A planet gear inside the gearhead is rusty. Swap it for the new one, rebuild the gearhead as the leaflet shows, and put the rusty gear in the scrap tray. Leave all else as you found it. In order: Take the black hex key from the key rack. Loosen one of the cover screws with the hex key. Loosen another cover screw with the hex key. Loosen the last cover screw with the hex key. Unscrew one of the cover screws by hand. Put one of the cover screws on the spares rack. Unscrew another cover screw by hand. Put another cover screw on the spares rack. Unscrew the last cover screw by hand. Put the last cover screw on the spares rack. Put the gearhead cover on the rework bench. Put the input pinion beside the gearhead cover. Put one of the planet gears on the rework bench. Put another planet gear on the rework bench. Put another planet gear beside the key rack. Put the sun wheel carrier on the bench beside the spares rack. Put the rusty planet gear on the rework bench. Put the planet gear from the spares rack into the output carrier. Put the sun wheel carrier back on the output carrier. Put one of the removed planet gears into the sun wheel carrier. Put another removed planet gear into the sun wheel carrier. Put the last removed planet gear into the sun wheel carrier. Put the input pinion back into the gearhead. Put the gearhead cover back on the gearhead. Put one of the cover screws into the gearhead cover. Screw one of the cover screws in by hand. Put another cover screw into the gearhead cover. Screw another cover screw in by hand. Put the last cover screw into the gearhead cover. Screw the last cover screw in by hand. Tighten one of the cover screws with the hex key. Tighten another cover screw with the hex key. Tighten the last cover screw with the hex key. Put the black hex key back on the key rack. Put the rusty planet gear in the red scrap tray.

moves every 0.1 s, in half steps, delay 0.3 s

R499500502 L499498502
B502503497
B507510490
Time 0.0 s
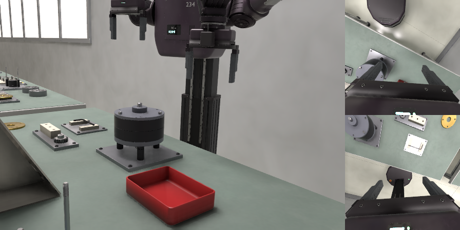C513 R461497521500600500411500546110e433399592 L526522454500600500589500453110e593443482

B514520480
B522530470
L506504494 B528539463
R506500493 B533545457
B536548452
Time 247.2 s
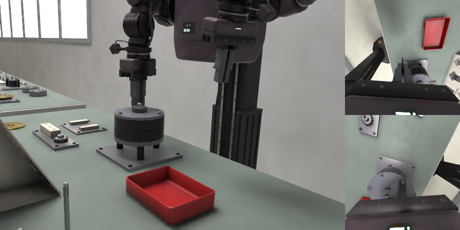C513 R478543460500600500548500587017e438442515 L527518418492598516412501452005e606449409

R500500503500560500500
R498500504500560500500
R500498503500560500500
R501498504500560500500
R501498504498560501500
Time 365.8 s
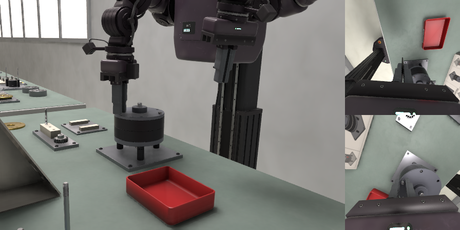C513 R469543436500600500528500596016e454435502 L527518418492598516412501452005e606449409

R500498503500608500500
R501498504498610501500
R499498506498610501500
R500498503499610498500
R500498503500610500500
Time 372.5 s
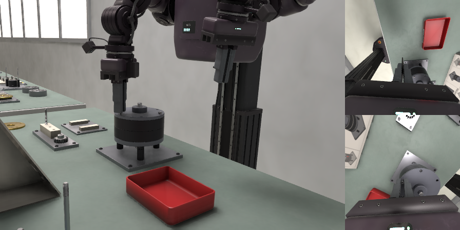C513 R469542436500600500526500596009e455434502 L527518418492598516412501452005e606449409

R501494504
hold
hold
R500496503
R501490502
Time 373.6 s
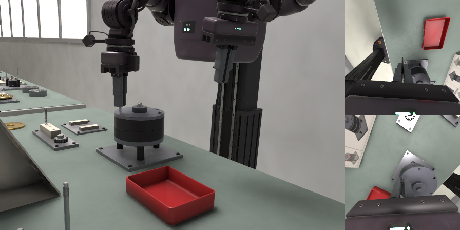C513 R469538436500600500526500596009e455431504 L527519418492598516412501452005e606449409

R501464504
R501464504
R499466506500502500500
R486472514500508500500
R469482525500518500500
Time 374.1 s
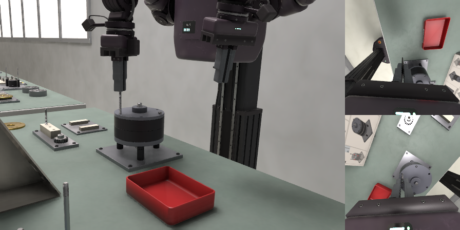C513 R469528436500600500526500596009e456426507 L527518418492598516412501452005e606449409

R455490536500526500500
R446492541500530500500
R444494545500532500500
R444496545498532501500
R444498545498532501500
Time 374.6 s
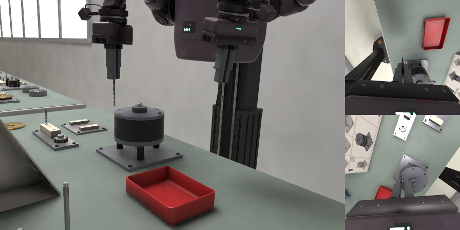C513 R463522440500600500538500593009e452423512 L527519418492598516412500452005e606449409

R441502545500532500500
R439512546500532500500
R438524547500532500500
R437528546500532500500
R437528546500532500500
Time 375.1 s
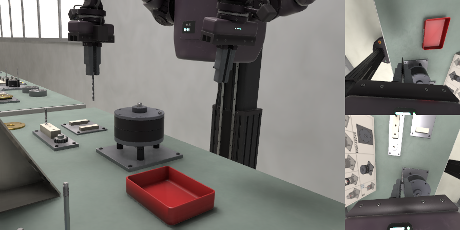C513 R447521452500600499564500577009e442423524 L527518418492598516412501452005e606449409

R437526546501532502500e468534533
R439526549501532502500
R439526549500532500500e469536535
R438528547500532500500e468542536
R438528547500532500500
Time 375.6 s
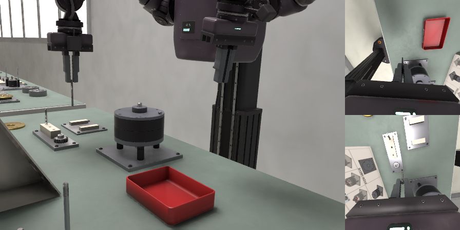C513 R429529464500600500585500553009e433430534 L527519418492598516412501452005e606449409

R439528546500530500500
R453528535498524501500
R472528522498516501500e488530510
R486528511e488536502
R497530505
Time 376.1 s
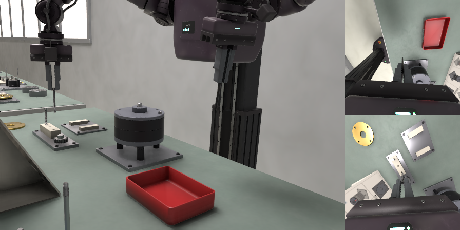C513 R411536476500600500597500526009e426439545 L527518418492598516412501452005e606449409

R501524502
R501516502
hold
hold
hold
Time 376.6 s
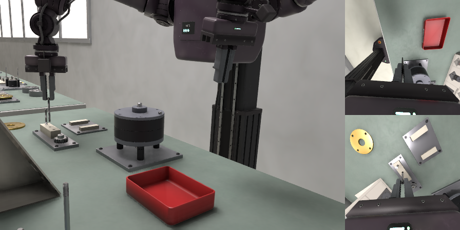C513 R407544478500600500598500519009e424446546 L527518418492598516412501452005e606449409

hold
hold
R501500502
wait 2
R502498503
hold
R501498502
R501500502
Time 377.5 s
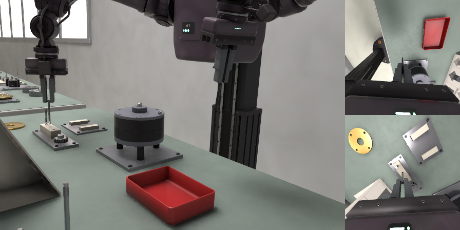C513 R407546478500600499598500519009e423446546 L527518418492598516412501452005e606449409

R503504500
R503506500
R501506502
R500506503
R501504504
R502504503
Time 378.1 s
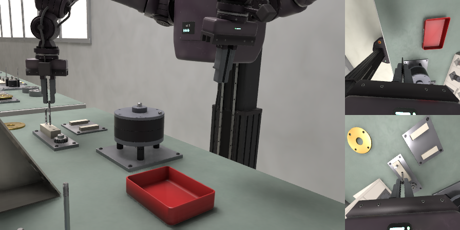C513 R408546478500600500598500519009e423447546 L527518418492598516412501452005e606449409

R501504502
hold
R501502502
R502504503
R500504503
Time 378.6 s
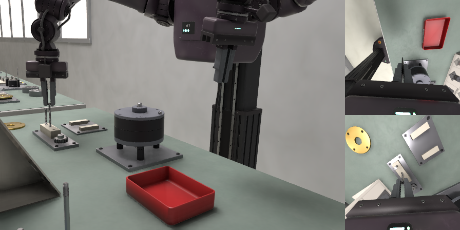C513 R408548478500600499598500519009e423447545 L527518418492598516412501452005e606449409

R500504503
R501506502
R501508502
R500508503
R501508504
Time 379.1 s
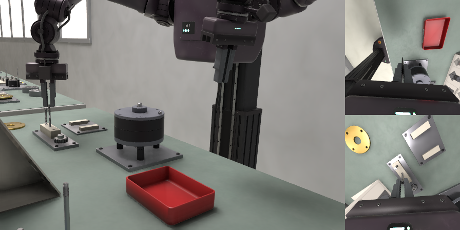C513 R408549478500600499598500519009e423448545 L527518418492598516412501452005e606449409

R502508503
R502506503
R501504502
R501504502
R500504503
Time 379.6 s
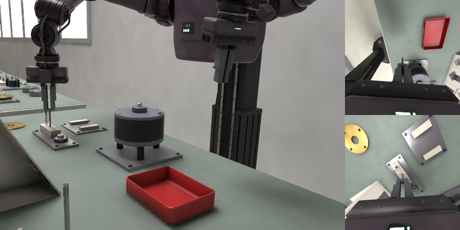C513 R408552478500600500598500519009e423449545 L527518418492598516412501452005e606449409

R500504503
R501504502
R502504503
R500498503
R501498504
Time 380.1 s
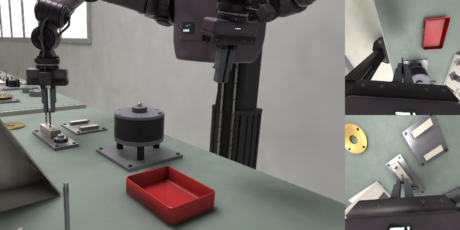C513 R408554478500600500598500519009e423450544 L527518418492598516412501452005e606449409

hold
hold
R501498502
hold
R501500502500500500515
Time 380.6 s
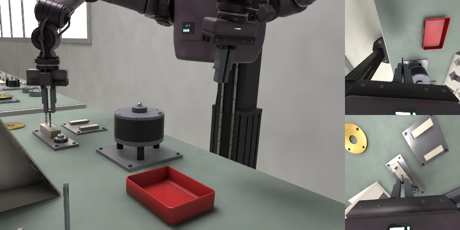C513 R408554478500600499598500519009e423450544 L527518418492598516412501452005e606449409

R501500502500500500510
hold
hold
R501498504
hold
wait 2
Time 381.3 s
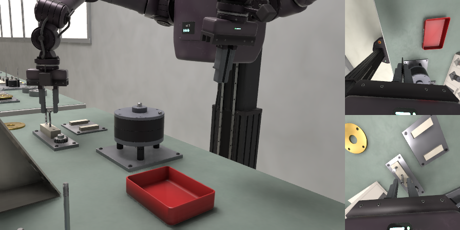C513 R408554478500600500598500519022e423450544 L527518418492598516412501452005e606449409

hold
hold
R501490502 L500498497
R503480500500502500500 L497500490500498500500
R512470496500508500500 L495502484500496500500
R524466491500514500500 L494502479
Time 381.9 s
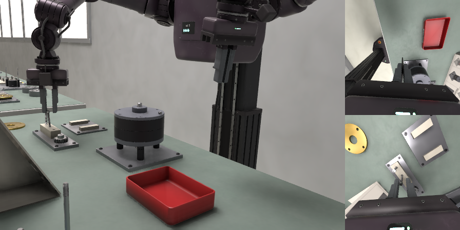C513 R408554478500600500598500519019e423450544 L527518418492598516412501452005e606449409

R539466484500522500500 L494500477501496502500
R549468478500530500500 L494500477e491504495
R555468476500534500500 L495502478498496501500
R557468475502534499500 L495500478498496501500
R554470475502532499500 L493498478500496500500
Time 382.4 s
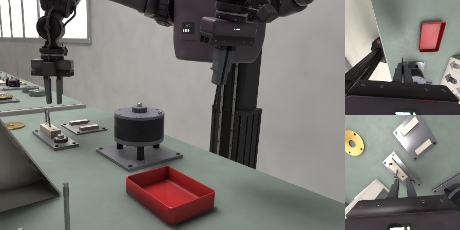C513 R414545475500600499600500505019e423447544 L525519412491598517414501450005e605448409

R554472475500532500500e509488470 L491500479500496500500e485496491
R554472475500534500500e515474468 L491502479500496500500
R555470476500534500500e519470467 L493502478501496502500
R555470476500532500500e522470467 L495500478500496503500
R555472476499534498500e521476468 L494500479498496501500
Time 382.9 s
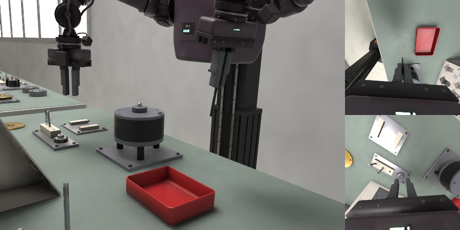C513 R429537467500600500596500473019e425445539 L523520405490598516415500447005e603449408

R552482479499534498500 L491500479500496500500
R551494480500534500500 L491500479500496500500
R549500481500532500500e517498463 L490500478500496500500
R551500480500532500500e522490464 L494502477501496502500
R551498480500534500500 L501500479500494503500
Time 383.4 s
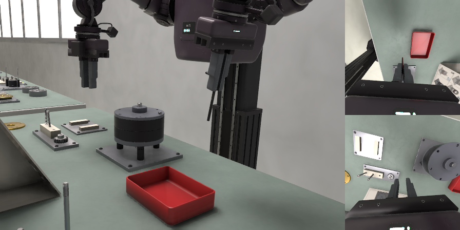C513 R444531460500600500583500444019e430438531 L521520398489598517417500443005e600447407

R552498482499534498500 L507498479500494503500
R550498483499532498500e519496467 L507496477501494502500
R549498481500532500500e528486462 L507498479500492500500
R549498481500534500500 L507498479500492500500
R550500483500534500500 L508498478501492502500
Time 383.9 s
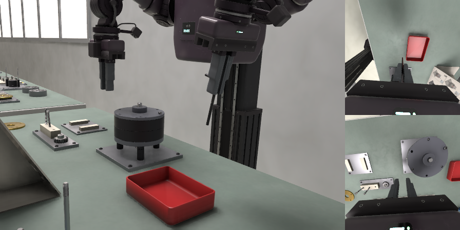C513 R458531454500600500561500421019e435439522 L521521391486598517420499440005e599447406

R552500482500534500500 L507496477501494502500
R552500482500532500500e530500463 L507498479500494500500
R552500482500532500500e537490466 L507498479500492500500
R552500482500534500500 L510498477501492502500
R557506482500534500500 L510498477501494502500
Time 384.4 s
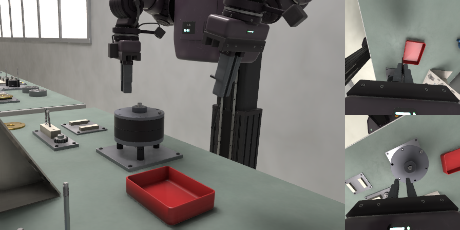C513 R472531448500600501533500406019e441439513 L522521384484597517425499434005e599447406

R561512480497532500500 L507498479500494500500
R561520480497530500500 L505496478500492500500
R554526485500526500503 L507496477501492502500
R535528493500514500500 L508498478501494502500
R513524500 L508500478501494502500
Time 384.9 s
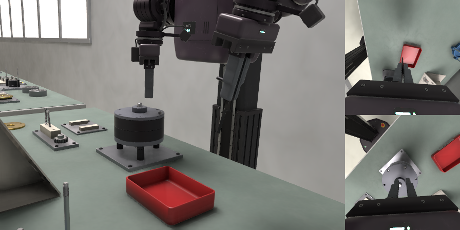C513 R486533443500600500505500400019e449440504 L524521378483597517429500430005e599448406

R500518503 L505498483500494500500e490490498
R498514504500500500503 L502496490500496500500
R499506506500500500496
R501500504
R501498502
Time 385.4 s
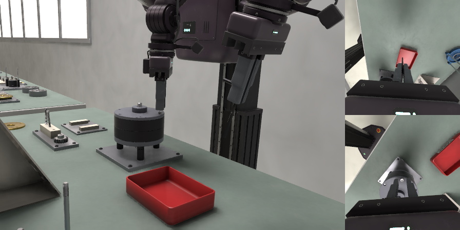C513 R494540440500600500493500400022e453445498 L526521370481597517434500425005e598447405

hold
hold
hold
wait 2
R499498506 L499496506
hold
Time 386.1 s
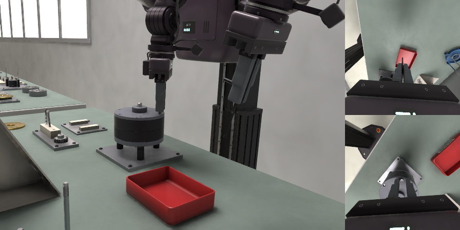C513 R494541440500600500493500400018e454446498 L526521370481597517434500425005e597447405

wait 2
R500502503500500500503
R500506503
R500508503
R500508503500500500495
hold
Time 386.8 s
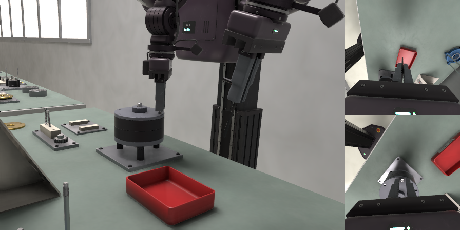C513 R493541441500600500493500400018e453446498 L526521370481597517434500425005e597447405

R501502504
R501500504499500498506
hold
hold
R500500503500500500495
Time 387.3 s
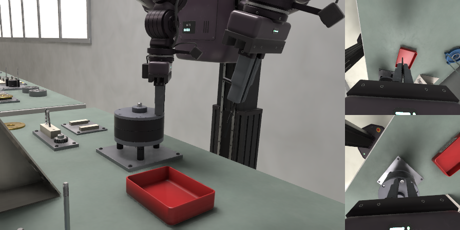C513 R493543440500600501493501400019e453447497 L526521370481597517434500425005e597447405

hold
hold
hold
R501498504498500501497
hold
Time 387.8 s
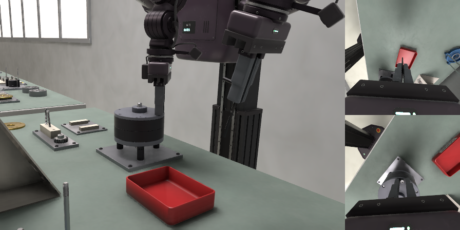C513 R493543441501600500493500400017e453447498 L526521370481597517434500425005e597447405

R500498503500500500497
hold
R500498503500494500500
R500498503500454500500e513482497
R500498503500412500500
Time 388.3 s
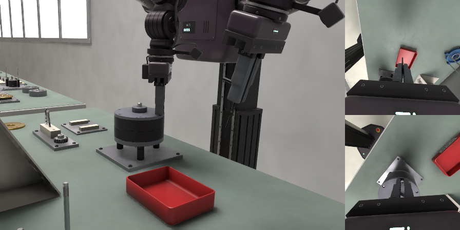C513 R493543441500600500493500400009e453447498 L526521370481597517434500425005e597447405

R500498503500394500500
R500498503500390500500
R499498506498390501500e526464500
R499498506497392500500
R499498506500392500500 L499498506
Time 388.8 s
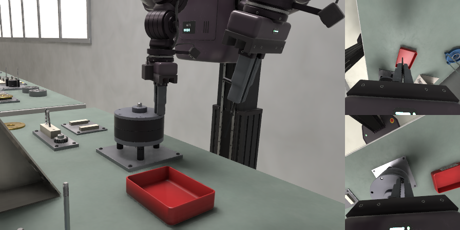C513 R493543440500600501546500411009e456442498 L526521370481597517434500425005e597447405

R498498507500390500500
R498498507500390500500e516488498
R497498505501390502500e507500497
R497498505501390502500e502506496
R497498505500390500500e500506497
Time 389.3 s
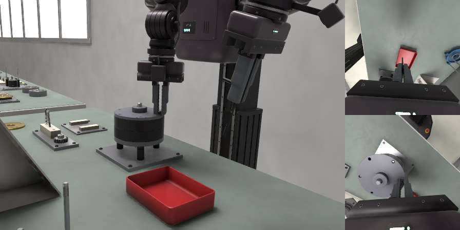C513 R494543440501600500600499495009e462433498 L526521370481597517434500425005e597447405

R495498507500392500500e503500498
R494498505498392501500e506500498
R494498505498390501500e503502498
R494498505498398501500e505504496
R494498505501438502500
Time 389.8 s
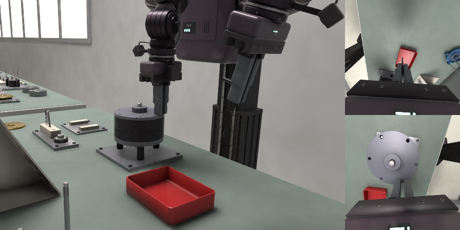C513 R494543440501600500562499579009e462433498 L526521370481597517434500425005e597447405

R493498503501480502500
hold
hold
R500498503500500500500
hold
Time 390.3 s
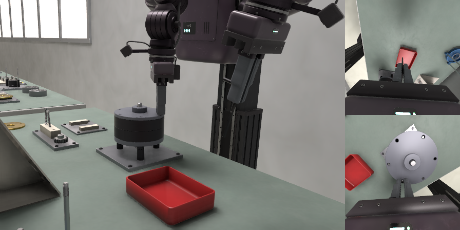C513 R494543440501600500486500599009e463432499 L526521370481597517434500425005e597447405

hold
hold
R501498504500500500500
hold
hold
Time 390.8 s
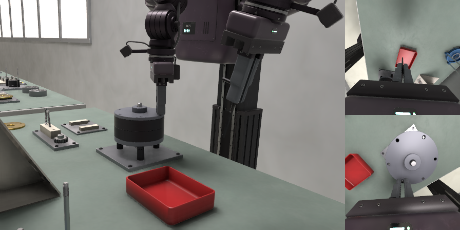C513 R494543440501600501485500599009e463433499 L526521370481597517434500425005e597447405

hold
R501498504500500500507
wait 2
R501498502
hold
R497500502500512503500
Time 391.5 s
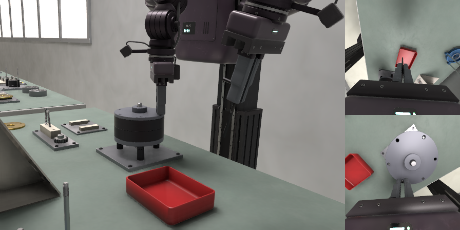C513 R494543440501600501485500599009e463432499 L526521370481597517434500425005e597447405

R495498504500528503500
R495498504498556501500
R497498502498586501500
R500498503500604500500
R500498503500610500500
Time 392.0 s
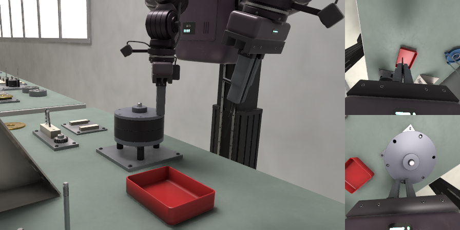C513 R494543440500600501495499600016e462433498 L526521370481597517434500425005e597447405

R500498503500610500500
R501498504500610500500
R501500504500610500500
R501500504501608502500
R500498503501608502500e498524494
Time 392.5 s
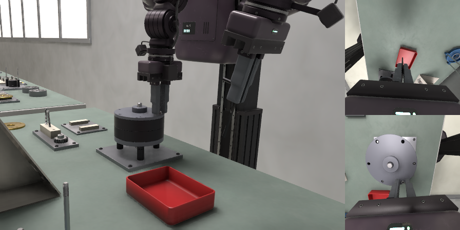C513 R493543440501600500578499562016e456442498 L526521370481597517434500425005e597447405

R501498502500610500500e502508496
R501500504500610500500e505500496
R501500504500610500500e505502496
R500498503498610501500e505500496
R500498503501610502500e505502496
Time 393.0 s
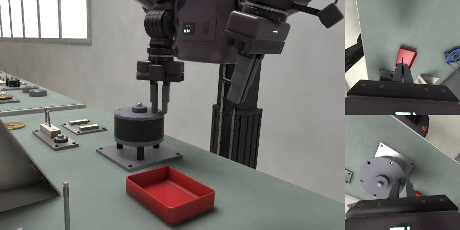C513 R493543440501600500593500464016e453448498 L526521370481597517434500425005e597447405

R500498503500610500500e505500496
R501500504500610500500e502506496
R500498503500610500500e503504498
R500498503500608500500e505502496
R501498504500610500500e503502498
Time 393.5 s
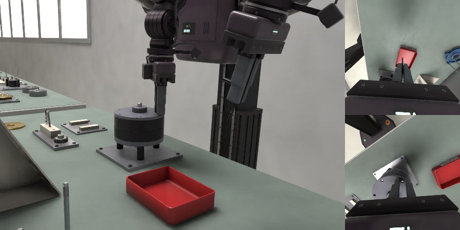C513 R493543440500600500515500401016e453448498 L526521370481597517434500425005e597447405

R501498504500610500500e505498496
R501500504500610500500e505502496
R500498503500610500500e505500496
R500498503500580500500
R500498503500536500500
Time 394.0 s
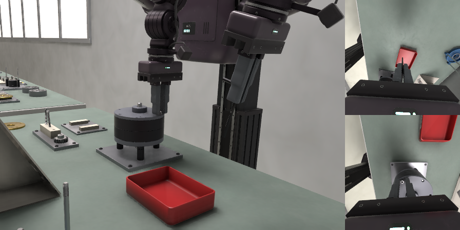C513 R493543441500600500422500438016e453448498 L526521370481597517434500425005e597447405

hold
R501498504500500500495
hold
R500498503500498500495
R500498503500500500497
